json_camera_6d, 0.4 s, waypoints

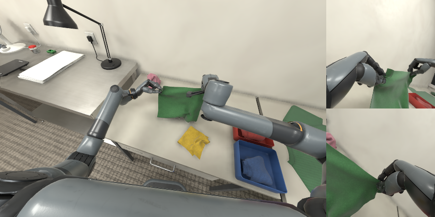R 213 -96 567, 20 30 93, 16 -95 28, 0, tips 19 46 121, 24 57 125, 6 44 123, -14 43 56. L -19 -106 631, 96 29 6, -27 95 -17, 0, tips 16 -38 125, 24 -51 125, 6 -49 124, -14 -43 56. Base. Head 6 52. Camera 1420, 0 -62 -79
{"right": {"position": [0.213, -0.096, 0.567], "rotation": [-0.968, -0.091, 0.236, 0.156, -0.949, 0.276], "gripper": 0.000, "thumb": [0.019, 0.046, 0.121], "index": [0.024, 0.057, 0.125], "middle": [0.006, 0.044, 0.123], "ring": [-0.014, 0.043, 0.056]}, "left": {"position": [-0.019, -0.106, 0.631], "rotation": [0.107, -0.143, -0.984, -0.272, 0.948, -0.167], "gripper": 0.000, "thumb": [0.016, -0.038, 0.125], "index": [0.024, -0.051, 0.125], "middle": [0.006, -0.049, 0.124], "ring": [-0.014, -0.043, 0.056]}, "base": [0.000, 0.000, 0.000], "head": [0.104, 0.908]}

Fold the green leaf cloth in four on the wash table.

{"right": {"position": [0.221, -0.105, 0.615], "rotation": [-0.968, -0.096, 0.234, 0.155, -0.956, 0.249], "gripper": 0.000, "thumb": [0.022, 0.074, 0.105], "index": [0.022, 0.037, 0.116], "middle": [0.006, 0.031, 0.113], "ring": [-0.013, 0.043, 0.056]}, "left": {"position": [-0.012, -0.114, 0.675], "rotation": [0.179, -0.074, -0.981, -0.298, 0.946, -0.126], "gripper": 0.000, "thumb": [0.023, -0.080, 0.102], "index": [0.022, -0.028, 0.114], "middle": [0.006, -0.032, 0.113], "ring": [-0.013, -0.042, 0.057]}, "base": [0.000, 0.000, 0.000], "head": [0.102, 0.907]}
